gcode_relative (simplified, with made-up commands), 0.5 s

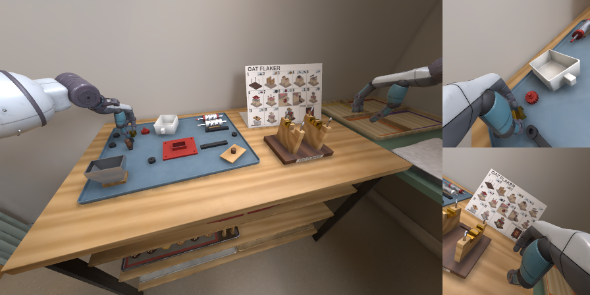R 705 -590 166, 10 4 -99, 99 10 10, 47, tips 21 25 153, 30 91 154, 6 92 154. L 894 351 32, 1 0 -100, -99 11 -1, 19, tips 22 -30 153, 23 -85 155, 9 -54 93. Camera 263 -9 402, 78 -8 -62, -11 -99 0

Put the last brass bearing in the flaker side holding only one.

T1 G91 G1 X0.0 Y0.0 Z0.0 A0.0 B0.0 C0.0 S46.4
T2 G91 G1 X0.0 Y0.0 Z0.0 A0.0 B0.0 C0.0 S5.9
T2 M100 (thumb) 0.2 -6.8 0.0
T2 M100 (index) 1.3 8.1 0.1
